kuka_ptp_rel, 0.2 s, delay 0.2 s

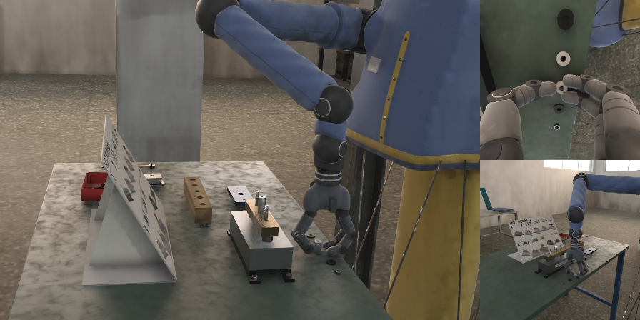R joints 96 -10 -111 107 -65 1 37, 471 267 2, -4 1 -100, -98 20 4, 8, tips 0 -17 158, 15 14 160, -15 14 160. Torso joints 729. Base. Camera 1184 1356 604, -39 -88 -29, -92 39 5

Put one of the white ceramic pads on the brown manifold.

PTP_REL {A1 0.50, A2 0.24, A3 0.58, A4 0.38, A5 -0.36, A6 0.47, A7 0.20}
GRIP(0.0)
